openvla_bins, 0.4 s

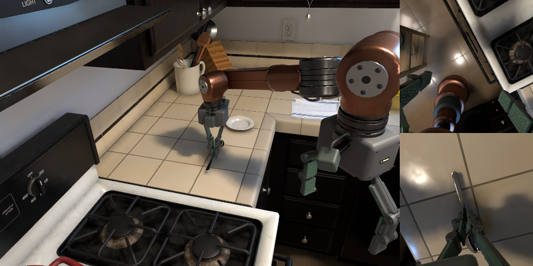R 54 66 1204, 5 85 52, -95 -13 30, 6. L 235 145 556, 5 85 52, -45 -44 77, 138. Camera 719, -5 -85 -52

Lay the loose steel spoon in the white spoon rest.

141 96 149 130 166 152 0 128 128 128 128 128 128 255
